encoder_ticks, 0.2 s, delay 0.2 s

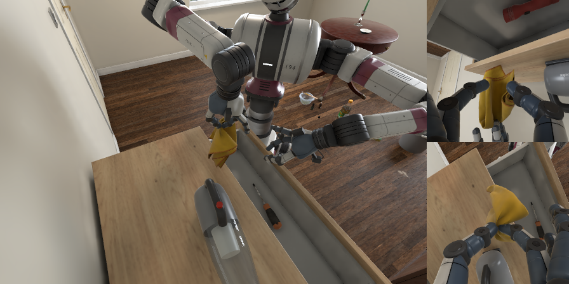R joints 129 15 63 85 -47 -94 -54, 479 -85 380, -22 -15 -96, -38 93 -6, 0, tips 0 -9 145, 23 78 145, 0 8 147, -23 77 145. L joints 86 57 96 116 -63 -51 -132, 465 77 289, 0 -76 -64, 100 0 0, 24, tips 0 22 145, 23 -103 129, 0 -20 146, -23 -101 131. Torso joints 241. Camera 962 45 826, -65 -21 -73, -31 95 0
3512,2223,2769,3016,1510,979,1435,0,0,-9,145,23,78,145,0,8,147,-23,77,145,3023,2693,3139,3366,1334,1473,547,24,0,22,145,23,-103,129,0,-20,146,-23,-101,131,241

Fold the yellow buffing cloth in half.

3512,2223,2769,3016,1510,978,1435,0,0,18,128,23,78,145,0,-33,117,-23,77,145,3023,2693,3139,3366,1335,1473,547,24,0,22,145,23,-103,129,0,-20,146,-23,-103,128,241
